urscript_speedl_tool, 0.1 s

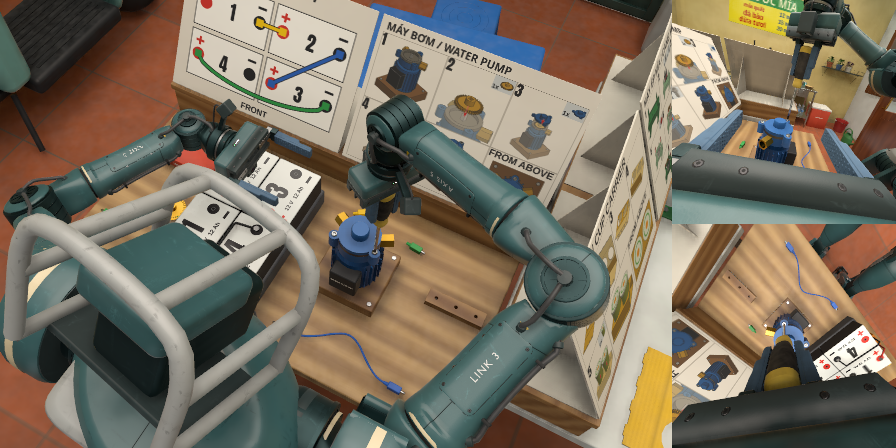R 101 851 552, 1 100 0, -86 1 -51, 29. L -54 919 666, 88 0 -47, -47 0 -88, 110. Base. Camera 1163, 3 85 52, 100 -3 0

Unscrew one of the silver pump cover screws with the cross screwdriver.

speedl(in_tool([-0.003, 0.008, 0.005, 0.03, 0.00, -1.10]), a=5) # right
rq_move(255) # right
speedl(in_tool([0.000, 0.000, 0.000, 0.00, 0.00, 0.00]), a=5) # left
rq_move(0) # left
set_base([0.000, 0.000, 0.00])
